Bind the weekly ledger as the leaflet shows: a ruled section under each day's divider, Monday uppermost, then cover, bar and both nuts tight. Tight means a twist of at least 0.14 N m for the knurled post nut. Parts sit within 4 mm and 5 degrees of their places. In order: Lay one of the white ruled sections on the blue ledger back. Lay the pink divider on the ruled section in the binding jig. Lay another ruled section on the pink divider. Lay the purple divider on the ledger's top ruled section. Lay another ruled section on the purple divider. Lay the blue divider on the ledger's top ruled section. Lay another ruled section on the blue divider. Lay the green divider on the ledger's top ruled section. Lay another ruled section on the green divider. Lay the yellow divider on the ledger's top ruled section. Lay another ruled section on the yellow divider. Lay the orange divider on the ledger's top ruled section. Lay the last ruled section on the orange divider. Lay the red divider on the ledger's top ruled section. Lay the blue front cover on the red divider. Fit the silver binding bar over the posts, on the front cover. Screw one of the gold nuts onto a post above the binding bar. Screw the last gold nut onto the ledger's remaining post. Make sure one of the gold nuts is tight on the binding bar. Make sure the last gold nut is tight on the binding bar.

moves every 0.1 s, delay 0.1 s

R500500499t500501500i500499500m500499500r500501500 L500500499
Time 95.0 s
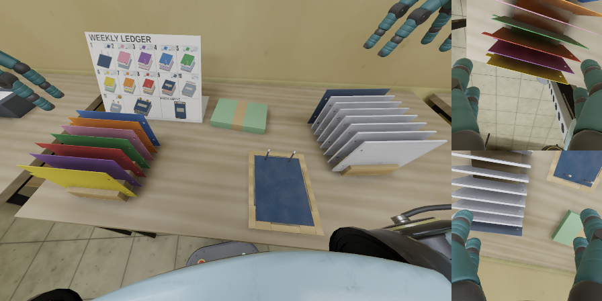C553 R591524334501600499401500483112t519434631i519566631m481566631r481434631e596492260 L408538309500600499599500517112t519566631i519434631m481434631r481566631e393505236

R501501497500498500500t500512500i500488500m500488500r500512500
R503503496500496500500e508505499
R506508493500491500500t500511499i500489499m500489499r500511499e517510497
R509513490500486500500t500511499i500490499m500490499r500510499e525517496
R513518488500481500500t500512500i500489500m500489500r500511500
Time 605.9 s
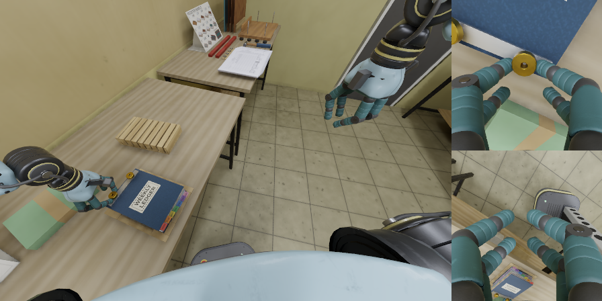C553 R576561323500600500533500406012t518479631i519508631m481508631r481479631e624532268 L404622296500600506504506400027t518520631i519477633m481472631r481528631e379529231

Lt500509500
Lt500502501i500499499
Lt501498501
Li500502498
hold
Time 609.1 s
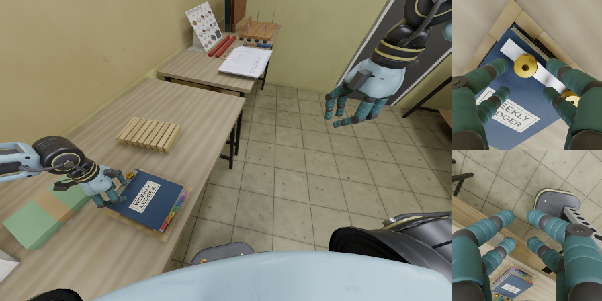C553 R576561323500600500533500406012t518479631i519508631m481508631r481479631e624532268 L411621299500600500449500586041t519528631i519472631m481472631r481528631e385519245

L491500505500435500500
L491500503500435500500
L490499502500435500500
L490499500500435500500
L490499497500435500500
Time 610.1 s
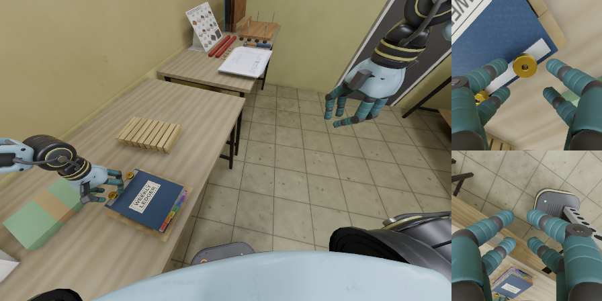C553 R576561323500600500533500406012t518479631i519508631m481508631r481479631e624532268 L405621300500600500419500441041t519528631i519472631m481472631r481528631e390512248

hold
hold
hold
L500499499t500492500i500508500
Lt500488500i500507501
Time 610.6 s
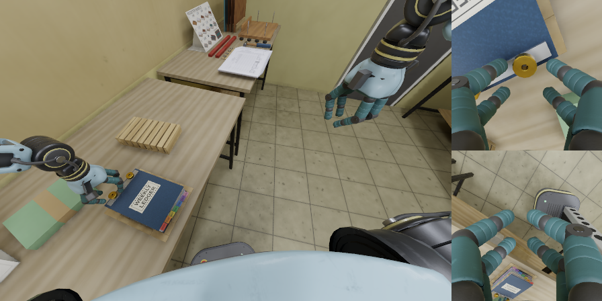C553 R576561323500600500533500406012t518479631i519508631m481508631r481479631e624532268 L405621299500600500424500435037t519527631i519473631m481472631r481528631e390512248

Li500507501
Lt500495500i500508500
Li500509500
Li500509499
Lt499497499i500510498
Lt499496499i500510498
hold
Lt500494498
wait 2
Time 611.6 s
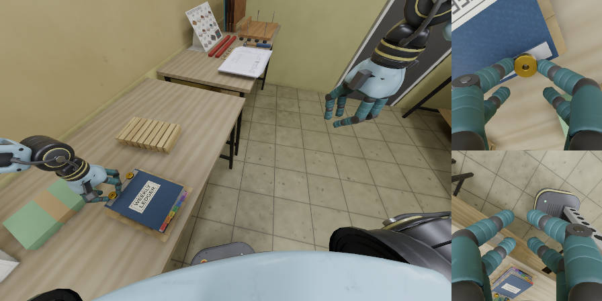C553 R576561323500600500533500406012t518479631i519508631m481508631r481479631e624532268 L405621299500600500424500435021t518517631i519480633m481472631r481528631e390512248

L500500500500506500500
L500500500500513500500
L502500501500523500500
L503500502501531500500
L504500502501537500500
L505500501501539500500
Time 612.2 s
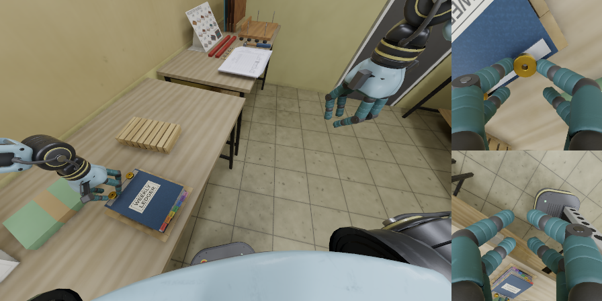C553 R576561323500600500533500406012t518479631i519508631m481508631r481479631e623532268 L406621300500600500411500455021t518517631i519480633m481472631r481528631e389514247

L506500501500540500500
L506500500500540501500
L506500500500539501500
L506500500500539500500
L506500499500539500500
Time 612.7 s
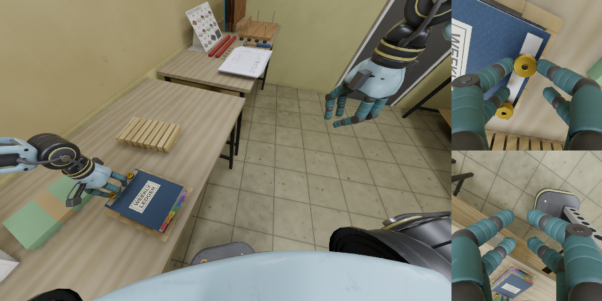C553 R576561323500600500533500406012t518479631i519508631m481508631r481479631e624532268 L408621301500600500400500508021t518517631i519480633m481472631r481528631e387516247

L506500498500540500500
L505499497500540500500
L505499497500540500500
L505499496500539500500
L505500495501539500500
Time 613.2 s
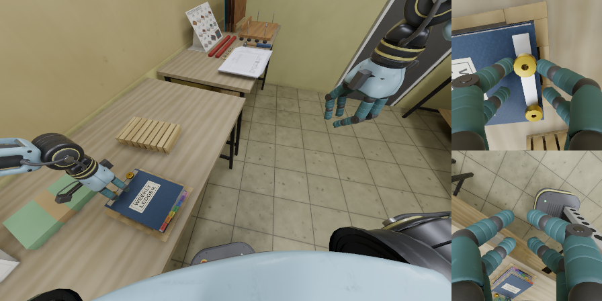C553 R576561323500600500533500406012t518479631i519508631m481508631r481479631e624532268 L410621300500600500419500559021t518517631i519480633m481472631r481528631e386518246

L504500495501539500500
L504500494500540500500
L503500494500540500500
L502499494500540500500
L502499494500539500500
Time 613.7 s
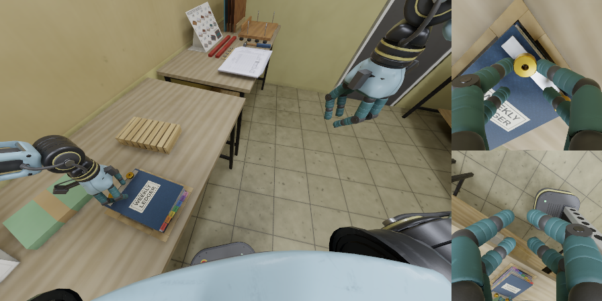C553 R576561323500600500533500406012t518479631i519508631m481508631r481479631e624532268 L412621298500600500461500592021t518517631i519480633m481472631r481528631e384520244

L501499494500539500500
L500500494500539500500
L500500493500540500500
L500500493500540500500
L499500493500540500500
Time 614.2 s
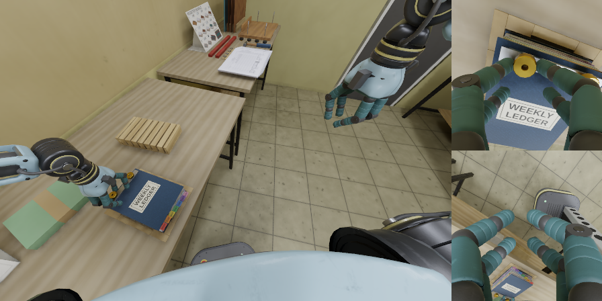C553 R576561323500600500533500406012t518479631i519508631m481508631r481479631e624532268 L412621296500600500515500599021t518517631i519480634m481472631r481528631e383522242

L498500493500539500500
L498500493500539500500
L497500493500540500500
L497500494500540500500
L496499494500540500500
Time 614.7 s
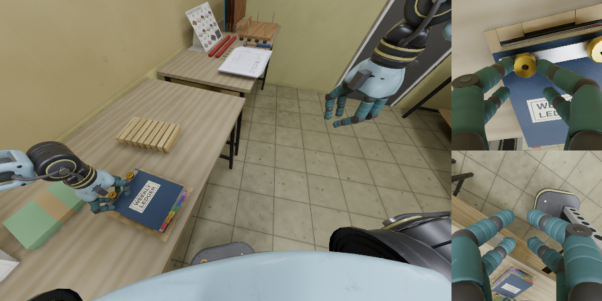C553 R576561323500600500533500406012t518479631i519508631m481508631r481479631e624532268 L411621294500600499564500577021t518517631i519480634m481472631r481528631e381524238

L496499495500539500500t501500500
L495499495500539500500
L495500496500539500500
L495500497500540500500t501498500
L495499498500540500500t500496499
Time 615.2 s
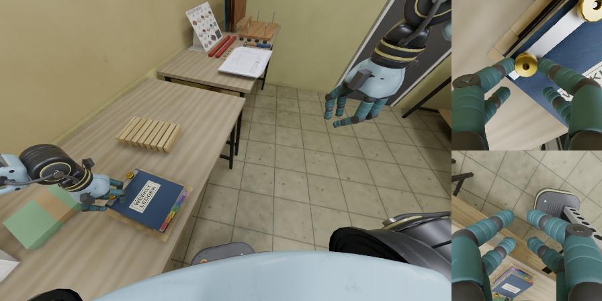C553 R576561323500600500533500406012t518479631i519508631m481508631r481479631e624532268 L410621293500600499594500533022t519518631i519481633m481472631r481528631e380525235

L494499498500540500500t499495499
L494499499500540500500
L494500499500540500500
L494500500500540500500t500498499
L494500500500539500500t500497498
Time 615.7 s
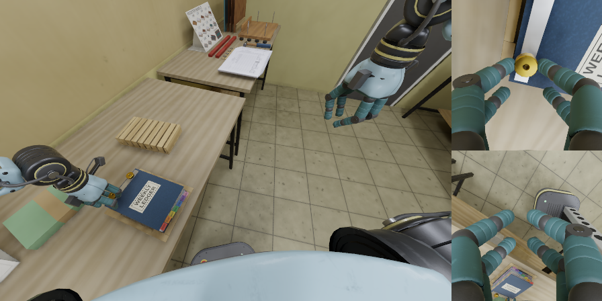C553 R576561323500600500533500406012t518479631i519508631m481508631r481479631e624532268 L407621293500600500598500479021t518518632i519481633m481472631r481528631e379527233

L494500501500539500500t500496498
L495500502500539500500t500495498
L495500502500540500500t500494498
L495500502500540500500t500492498
L495500503500540500500
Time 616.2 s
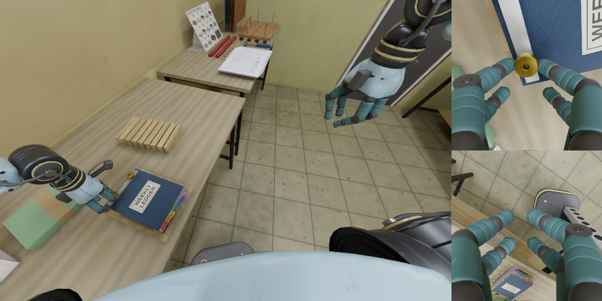C553 R576561323500600500533500406012t518479631i519508631m481508631r481479631e624532268 L405621294500600500573500431021t519518631i519481633m481472631r481528631e379529232

L496500504500540500500
L497499504500539500500
L497499504500539500500
L498499505500539500500
L498500505500540500500
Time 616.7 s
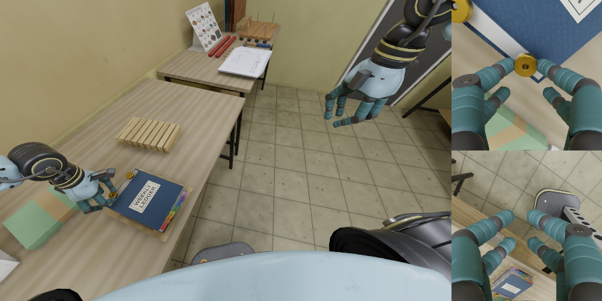C553 R576561323500600500533500406012t518479631i519508631m481508631r481479631e624532268 L404621295500600500527500404021t519517631i519480634m481472631r481528631e379530233

L499499505500539500500
L500499504500534500500
L500499503500527500500
L500499502500517500500
hold
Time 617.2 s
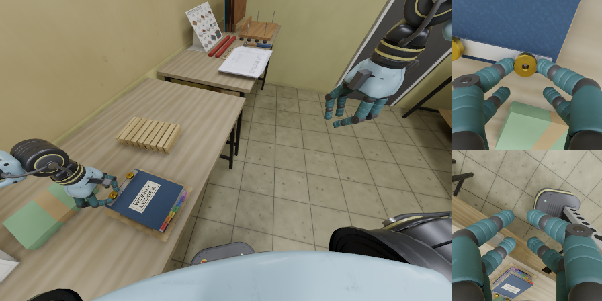C553 R576561323500600500533500406012t518479631i519508631m481508631r481479631e624532268 L404621297500600500480500402021t519517631i519480634m481472631r481528631e379530235

hold
hold
hold
Lt500510500i500492500
Lt500514499i500490500
Lt500514499
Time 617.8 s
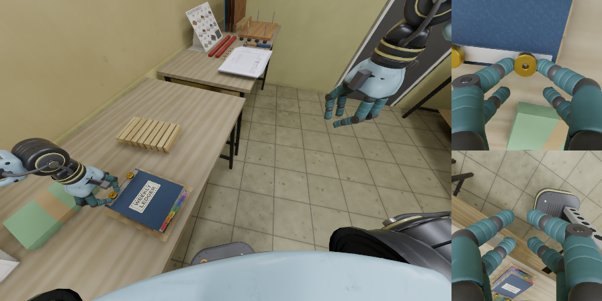C553 R576561323500600500533500406012t518479631i519508631m481508631r481479631e624532268 L404621298500600500475500403028t519521631i519477634m481472631r481528631e379529235

L500500498t500509500i500494499
Lt500501500i500499498
Lt500497501
hold
Li500501499
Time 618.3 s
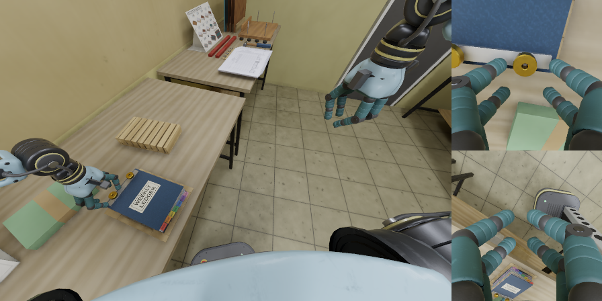C553 R576561323500600500533500406012t518479631i519508631m481508631r481479631e624532268 L404621297500600500475500403043t519530631i519471632m481472631r481528631e379530235

hold
hold
L500500498500490500500
L500500496500478500500
L500500493500461500500
L501500490500447500500
